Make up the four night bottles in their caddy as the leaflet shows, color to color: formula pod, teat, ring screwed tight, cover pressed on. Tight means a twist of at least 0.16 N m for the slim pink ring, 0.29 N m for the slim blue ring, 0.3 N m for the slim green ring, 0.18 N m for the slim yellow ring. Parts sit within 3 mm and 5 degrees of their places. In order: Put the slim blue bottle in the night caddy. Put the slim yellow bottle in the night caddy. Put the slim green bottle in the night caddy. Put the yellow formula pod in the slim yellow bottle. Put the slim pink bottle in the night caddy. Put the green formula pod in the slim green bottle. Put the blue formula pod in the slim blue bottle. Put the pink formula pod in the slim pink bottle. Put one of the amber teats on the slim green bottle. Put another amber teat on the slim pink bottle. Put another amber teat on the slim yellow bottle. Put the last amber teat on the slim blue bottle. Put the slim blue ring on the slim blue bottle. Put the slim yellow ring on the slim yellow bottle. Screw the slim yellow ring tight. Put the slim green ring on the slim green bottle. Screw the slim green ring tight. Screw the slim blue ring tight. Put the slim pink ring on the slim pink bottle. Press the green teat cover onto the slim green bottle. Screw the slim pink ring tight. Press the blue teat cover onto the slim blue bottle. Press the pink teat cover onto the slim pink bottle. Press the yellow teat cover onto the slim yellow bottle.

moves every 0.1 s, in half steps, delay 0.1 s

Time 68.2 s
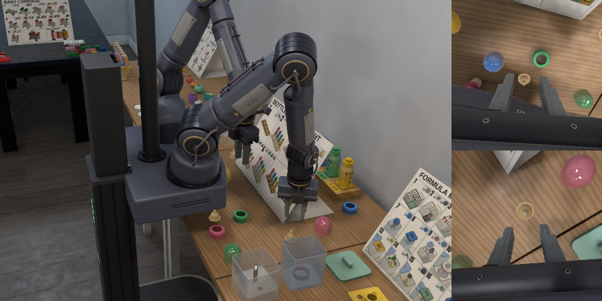C528 R556713552501599515599501487035e540582519 L517692591500600500549501413034e490568629

L492570499
L496550498
L498522498
hold
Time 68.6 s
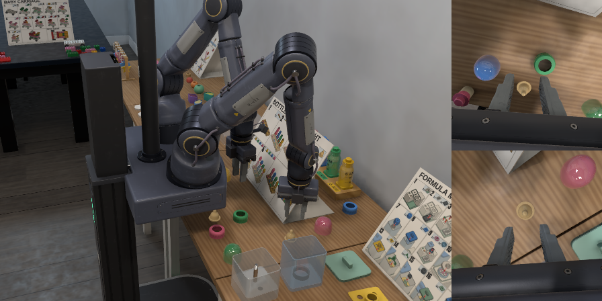C528 R556713552501599515599501487035e540582519 L516706591500600500549501413034e498575619

hold
hold
B499500500
B492500500
B482500500
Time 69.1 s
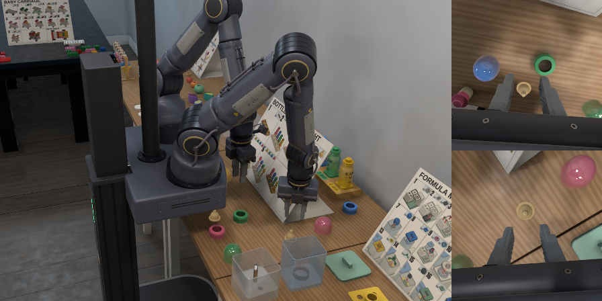C528 R556713552501599515599501487035e540582519 L515706591500600500549500413034e499576618

B478500500
B484500500
B491504503
B488513510
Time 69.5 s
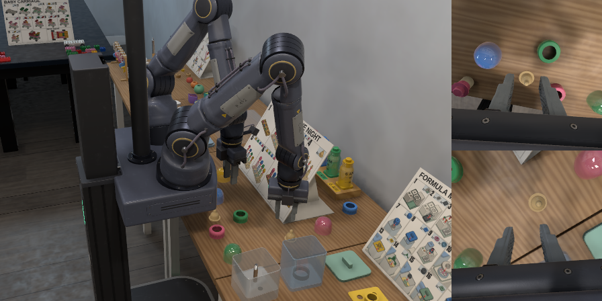C528 R548712549502599515599500487035e533582516 L508706588500600500549500413034e492576615

B478524518
B468533525
B461539530
L496498500 B460540531
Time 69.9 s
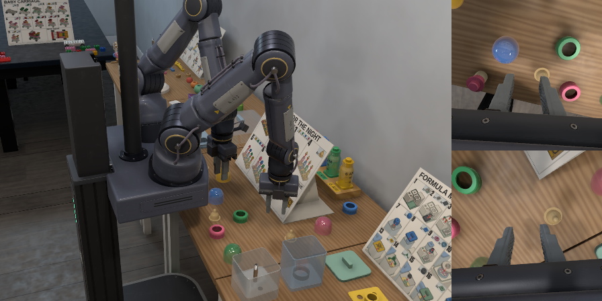C528 R540713559500599515600501492035e525582526 L497706597500600500554500416034e479576623

B462539530
B468533525
B477525519
B487514511
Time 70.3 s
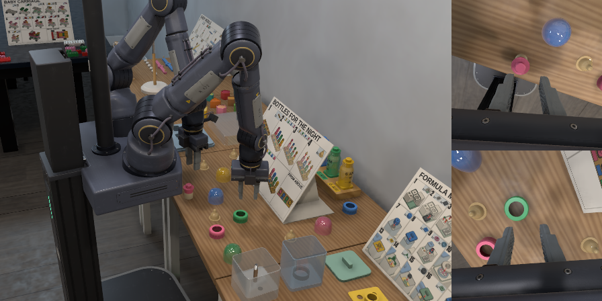C528 R521713576499599515600501500035e510582541 L475706610500600500560500420034e455576634

hold
hold
hold
hold
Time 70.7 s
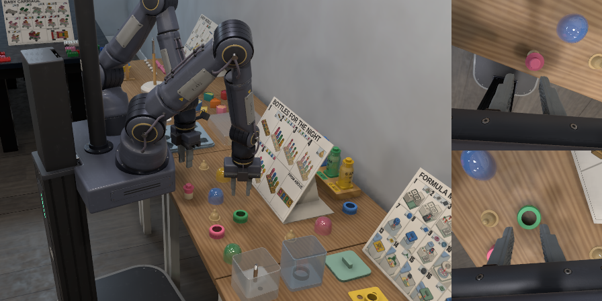C528 R517713579499599515600501502035e506582545 L471706612500600500562500422034e450576636

L494496501500502500500
L498486500500514498500
L500478500500530498500
L500474500502550498500
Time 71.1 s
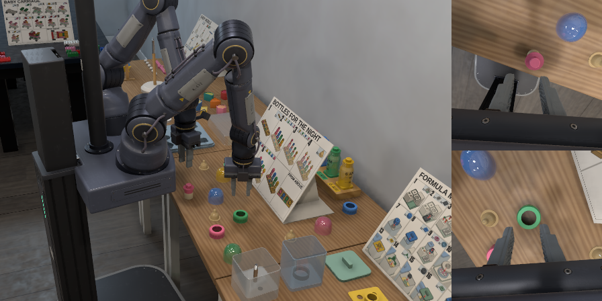C528 R517713580499599515600501502035e506582545 L471705612500600500559500419034e450575637

L500476500502564498500
L502478498502570496500
L502482498500572496500
L502484500500574496500
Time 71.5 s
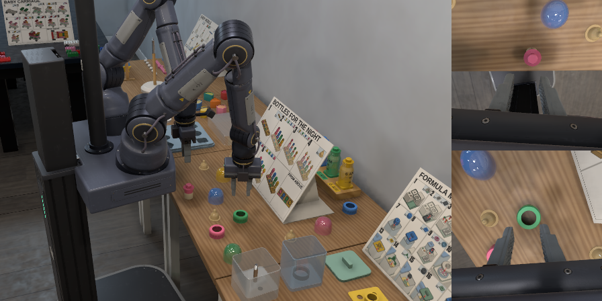C528 R517713580499599515600501502035e506582545 L472700612502600500520500402034e448573643

L502486500500572496500
L500488500500572496500
L500488500500574496500
L500490498498574496500
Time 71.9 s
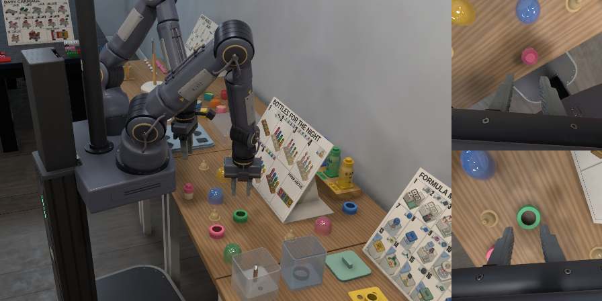C528 R517713580499599515600501502035e506582545 L473697612505600498466500406034e449573651

L500490496498572496500
L500490498498574498500e516518551
L500490498498572498500e516522553
L502494500496572498500
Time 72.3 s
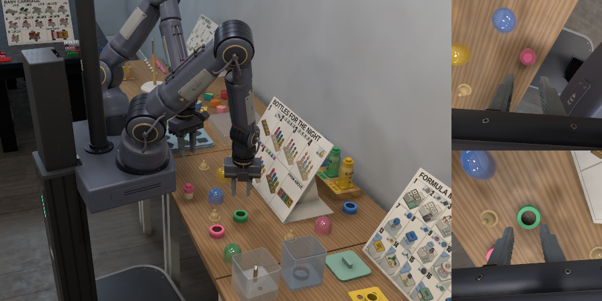C528 R517713579499599515600501502035e506582545 L473695611505600494422500437034e451576660

L500496498496574498500
L498500498496574498500
L496504498496572498500
L498508500496572498500
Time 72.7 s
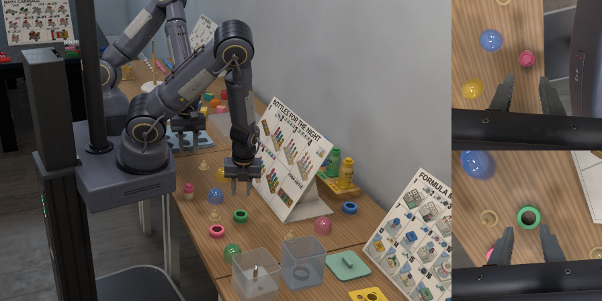C528 R517713580499599515600501502035e506582545 L474694611501599489401500486034e455581670

L500516500496574500500
L500532500496574500500
L498548500496572500500
L496566502498558500500
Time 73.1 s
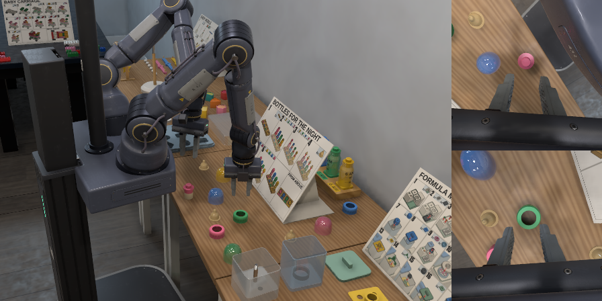C528 R517713580499599515600501502035e506582545 L474698611495599487408500539034e461591676

L496576504498542500500
L494566503500522500500
L494546501500508500500e523534489
L496522498e512520497
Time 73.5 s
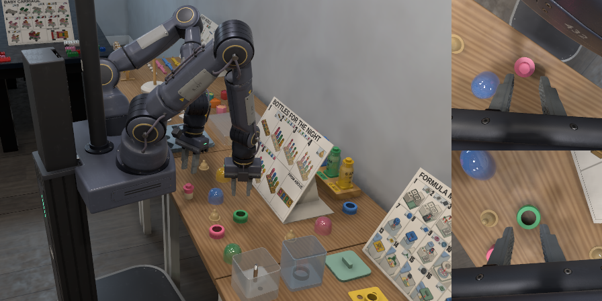C528 R517713580499599515600501502035e506582545 L474713611490599489425500566034e469603675

hold
hold
L498498500
L498502500
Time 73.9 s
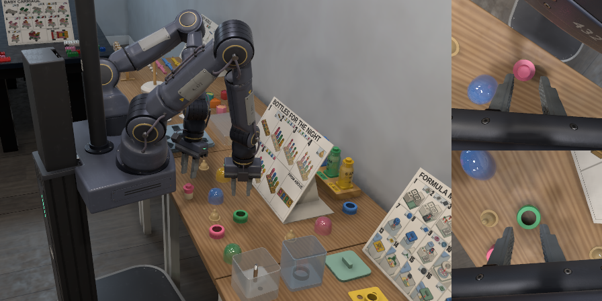C528 R517713580499599515600501502035e506582545 L473716611490599489425500567034e471605674

L500512498
L500524496
L497532494
L495536494
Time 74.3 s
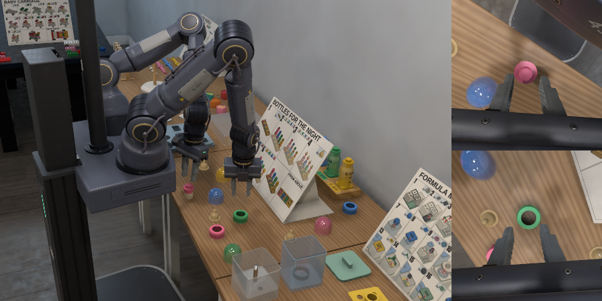C528 R517713580499599515600501502035e506582545 L474719610490599489425500566034e472607673

L496532496
L496524498
L496512500
hold
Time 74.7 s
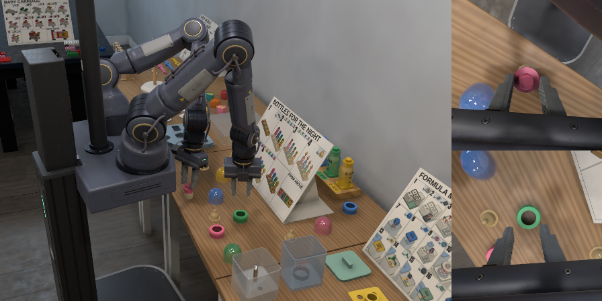C528 R517713580499599515600501502035e506582545 L473726609490599489425500566034e475611670

hold
L498498500500500500480
hold
hold
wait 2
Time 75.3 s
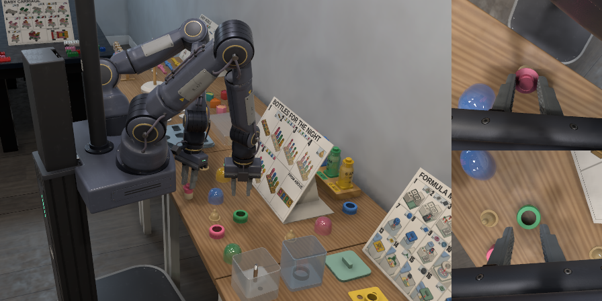C528 R517713580499599515600501502035e506582545 L473726609490599489425500566021e475611670

hold
hold
L498492500500500498493
L500482500500500498504
L500460500
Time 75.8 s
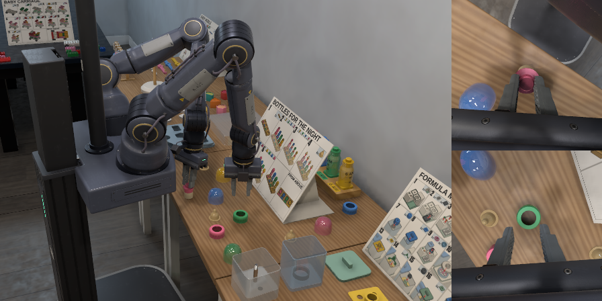C528 R517713580499599515600501502035e506582545 L473725609490599489425500566020e475611670

L500442498
L500442500
L500456500
L498476500
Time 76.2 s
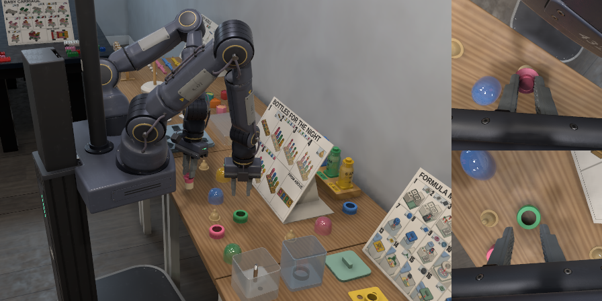C528 R517713580499599515600501502035e506582545 L474714609491599489425501566020e471604673

L498490500
hold
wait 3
L498500502
L498502502
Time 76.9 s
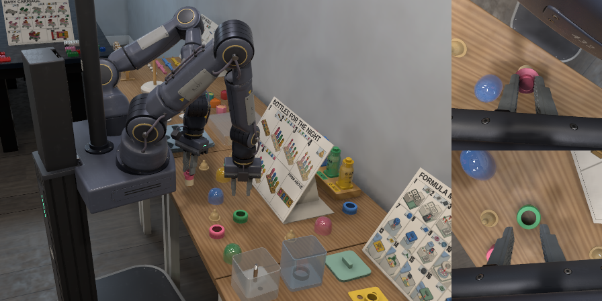C528 R517713580499599515600501502035e506582545 L474712609490599489425500566020e470602674

hold
hold
hold
R486502502498506500500 L486500518
R472506503494514501500 L472500539
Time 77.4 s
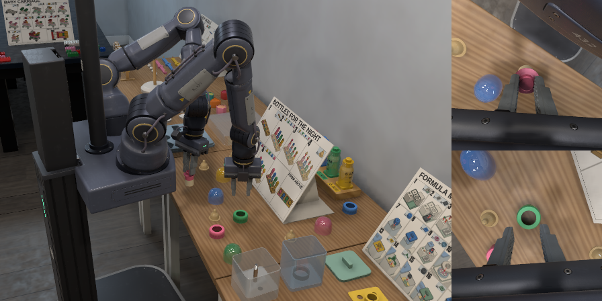C528 R517713580499599515600501502035e506582545 L474712609490599489425500566020e470603674

R456506505492522501500 L461500565e471486549
R446508504490530501510 L452498580e461482563
R440508501488534501500 L447496582
R442508500488532501500 L450496574
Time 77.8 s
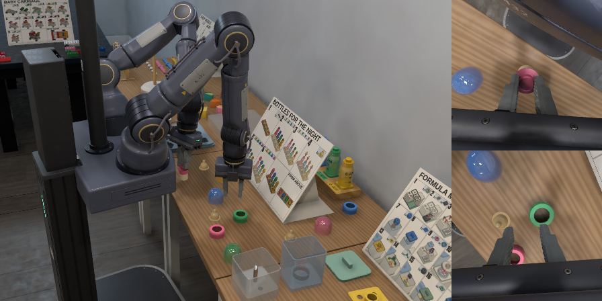C528 R509715580500599510599502487035e506579562 L467713621490599488425501566020e464599683

R446512500488530501500 L460498559
R454516499488528501500 L472498541
R470520499492520501500 L486500520
R482520498496510500500
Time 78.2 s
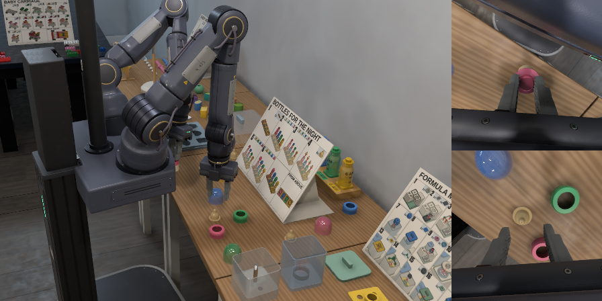C528 R498717580500600502594500465045e502582588 L459712634491599488425501566020e456595692

R492514499 L498500498
hold
R498500500
hold
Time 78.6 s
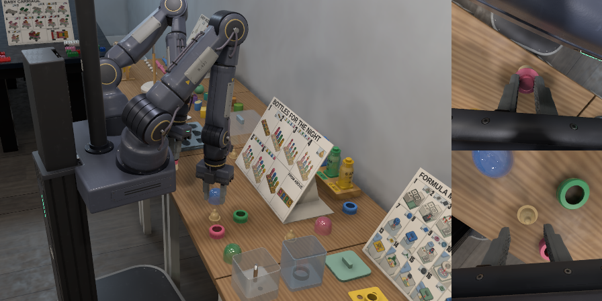C528 R496720580500600500592500461045e503586595 L458712635490599489425500566020e456595692

R498502498
R500518498
R502538498
R500552496500500502500
R498556496
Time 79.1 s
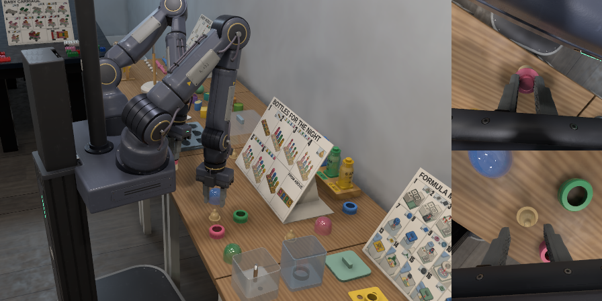C528 R496725580500600500592500461045e505591599 L458712635490599489425500566020e456595692

R496550498e521570544
R496538502e510554537
R496520502
hold
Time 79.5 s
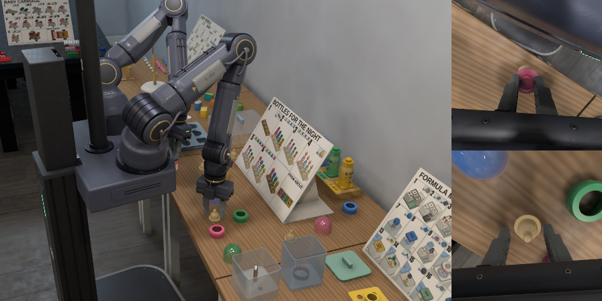C528 R496735580499600500592501461045e510605607 L458712635490599489425500566020e456595692

hold
R498498498500500500477
hold
hold
hold
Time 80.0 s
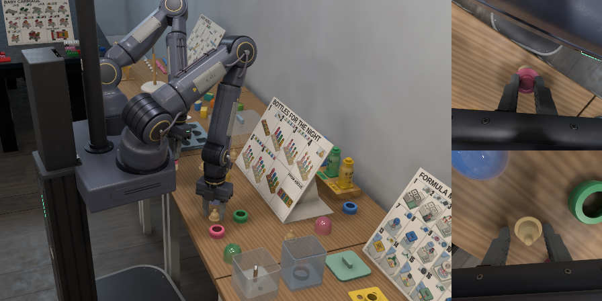C528 R496736580499600500592501461045e510606608 L458712635490599489425500566020e456595692

hold
hold
R500498500
R500492500
R500482500
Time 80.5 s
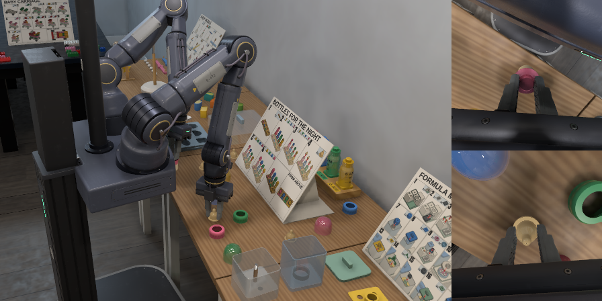C528 R496736580499600500592501461027e510606607 L458712635490599489425500566020e456595692

R498462502
R500444502
R500444500
R500456498
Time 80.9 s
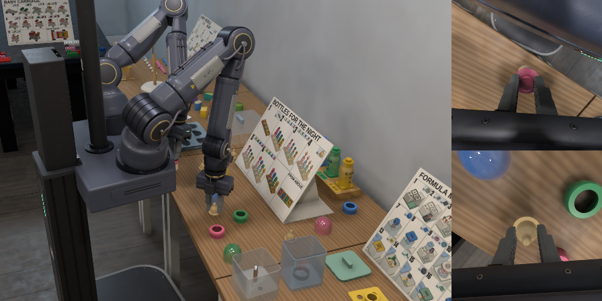C528 R496728580499600500592501461027e507596602 L458712635490599489425500566020e456595692

R500474498
hold
hold
R498500500
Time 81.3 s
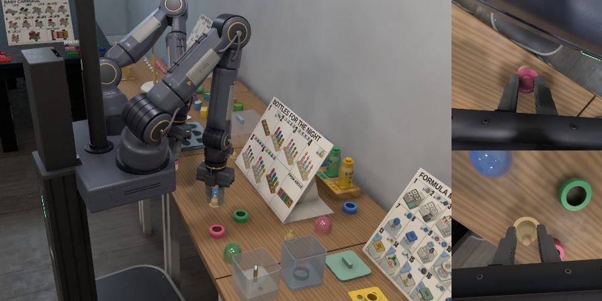C528 R496722580499600500592501461027e505588596 L458712635490599489425500566020e456595692

L500496502
R498498500 L510488515
L521478530
L533464547
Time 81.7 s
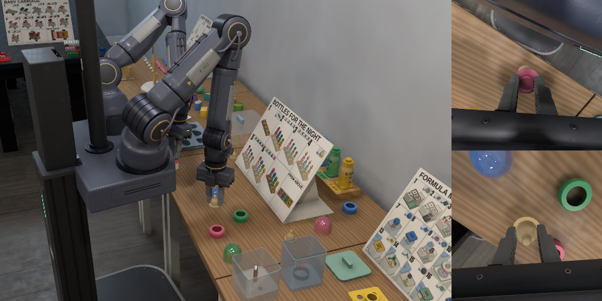C528 R496722580499600500592501461027e505588596 L459711636490599489425500566020e455595693

L542452556
L547446561
L549444563
L549442565
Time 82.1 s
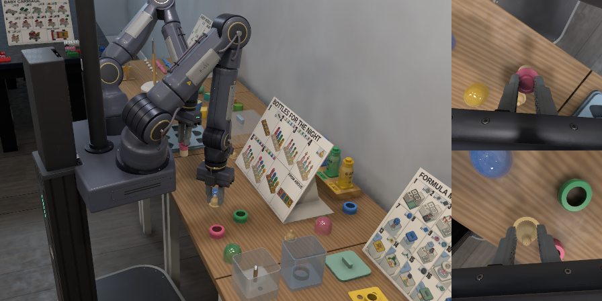C528 R496722580499600500592501461027e505588596 L468702647491599488425501566020e442591702

L551442565
L547446561e466498520
L538456552e477502515
L528466539
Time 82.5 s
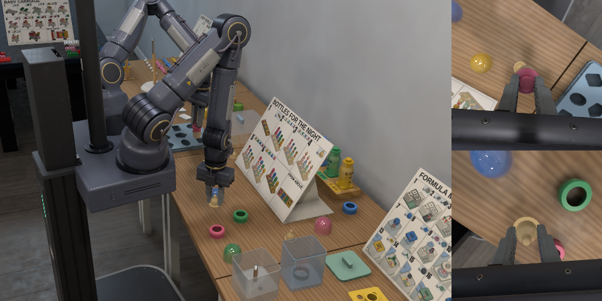C528 R496722580499600500592501461027e505588596 L479690661490599488425501566020e433589707

L519476524
L509488511
hold
hold
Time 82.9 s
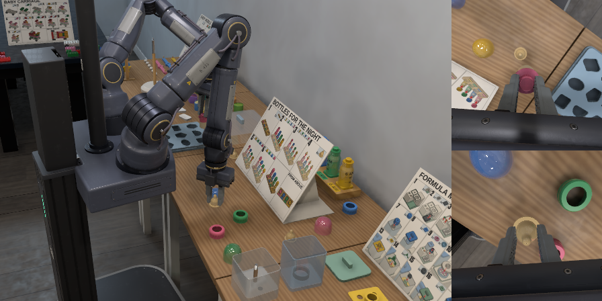C528 R496722580499600500592501461027e505588596 L484685667490599488425501566020e430589708

hold
hold
hold
L500498498
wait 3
B502497500
B509488500
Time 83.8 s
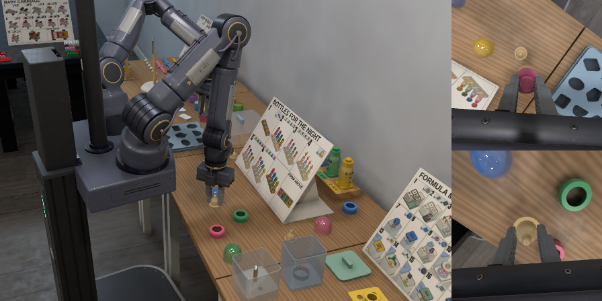C528 R496722580499600500592501461027e505588596 L484685667490599489425500566020e430589708

B519476500
B527465499
B532458499
B534455499
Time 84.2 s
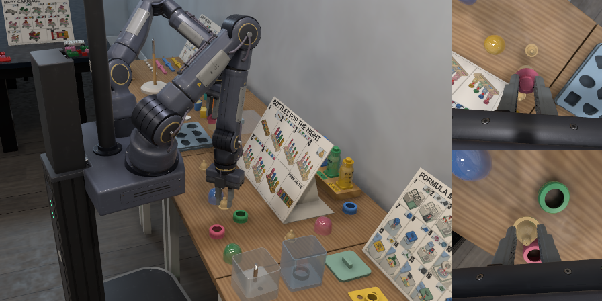C528 R507722576499600500592501460027e515588591 L494685662491599488425501566020e441589704

B532458500
B528463500
B520473499
B510487499
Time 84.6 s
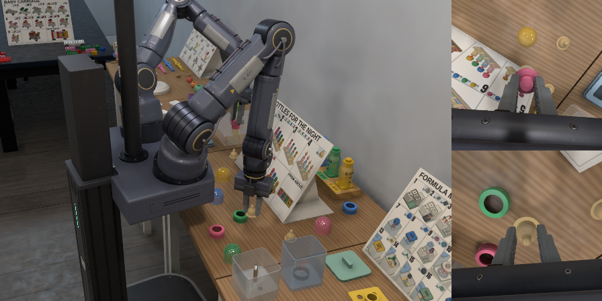C528 R528722567499600500592501460027e536588582 L515685653490599489425500567020e462589695

R492496501500500498500 B508495500
R494498503 B515498500
B522497500
L508502499 B519497499
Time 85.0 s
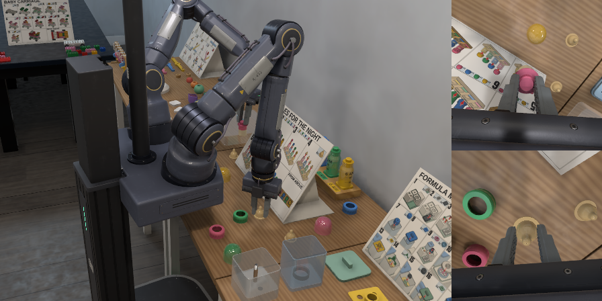C528 R533722566500600500592500460027e542588582 L520684652491599489425501567020e468589694

hold
hold
hold
hold
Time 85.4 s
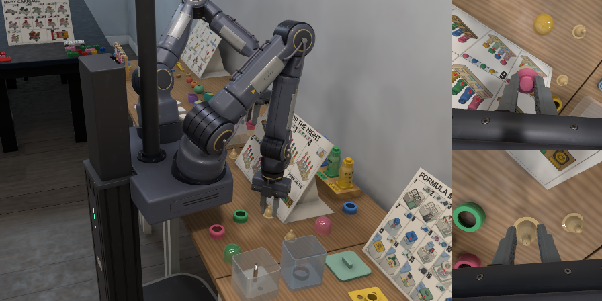C528 R538722567499600500592501460027e546588584 L526685654490599489426500567020e473589696

hold
hold
hold
hold
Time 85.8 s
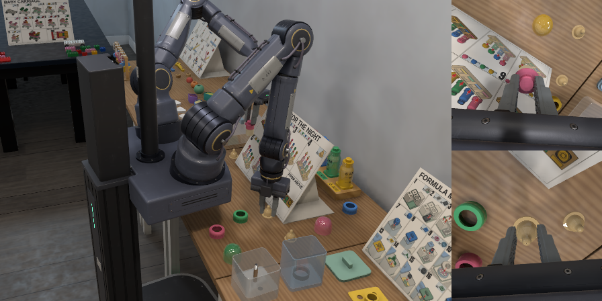C528 R538723568499600500592501460027e546588584 L526685654490599489426500567020e473589696

hold
hold
R498478498 L500476500
R498452498 L500450502500498500500
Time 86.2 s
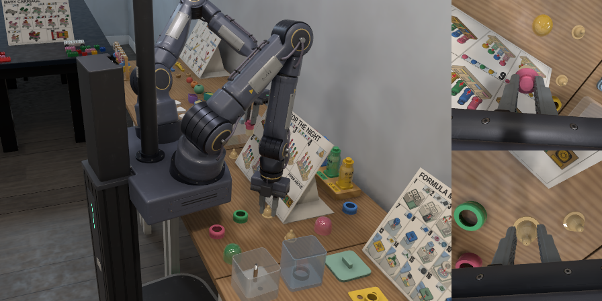C528 R538722567499600500592501460027e546588584 L526685654490599489426500567020e473589696

R500420502 L506420501500494500500
R505400506 L512406501500490500500
R511388509 L529402509500480500500
R515390510 L544412517500468500500
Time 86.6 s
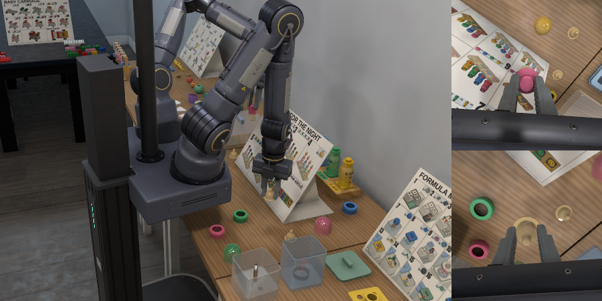C528 R539705568500600500592500460027e535571562 L528668655491599488422501563020e467583693

R526394521 L566430531500452500500
R536406530 L579454540500440500500
R547420541 L592476546500432502500
R558434552 L600492549500428500500
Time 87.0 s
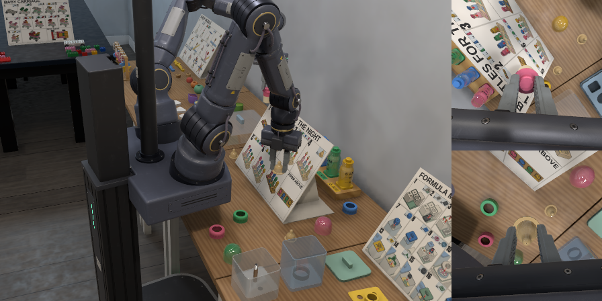C528 R545683573500600500592500460027e518562537 L543655662496599485404500530020e470581690

R569446561 L600498547502428500500
R574456568 L594496546502430500500
R578456570 L594496546502428498500
R580456568 L594502546502428498500
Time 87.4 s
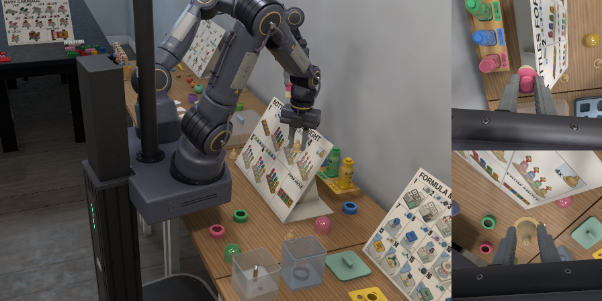C528 R560672586499600500592501460027e520563540 L564654672503599485402499478020e483587687

R580454566 L595516542502432498500
R577456564 L591536536502438500500
R573458560 L566560529500452500500
R573458562 L545580523500466498500e540560500
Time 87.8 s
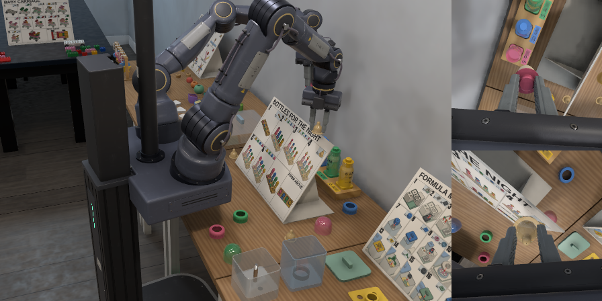C528 R578663600499600500592501460027e528566550 L584659680509599488423499436020e498597681

R572472567 L526590515502478498500e525554509
R568498565 L517590508502486498500e521546508
R554536548 L510586503500492498500
R536570532 L506580501500494500500
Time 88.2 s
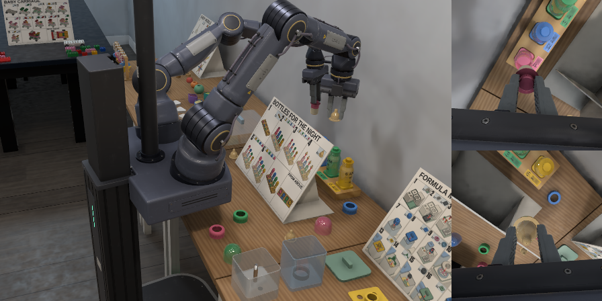C528 R593660614499600500592501460027e538573562 L590678683511599490434500425020e505608682

R518584516 L502564500
R507584509 L500548500
R500566504 L498524500
R496548502
